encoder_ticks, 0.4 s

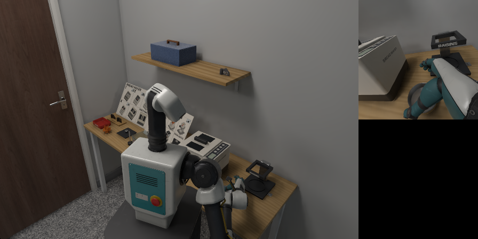R joints -26 21 128 19 -30 59, 399 -222 842, 48 65 -58, 85 -51 14, 96, tips 15 -17 120, 21 112 120, 4 112 122, -13 114 118, -28 111 97. Torso joints 318. Base. Camera -661 -342 1804, 82 31 -48, 35 -94 0
1755,2285,3506,2266,1709,2717,96,15,-17,120,21,112,120,4,112,122,-13,114,118,-28,111,97,318,0,0,2048

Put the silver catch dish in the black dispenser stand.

1759,2271,3489,2280,1719,2690,96,15,-19,119,21,113,120,4,114,122,-13,114,117,-28,112,97,318,0,0,2048
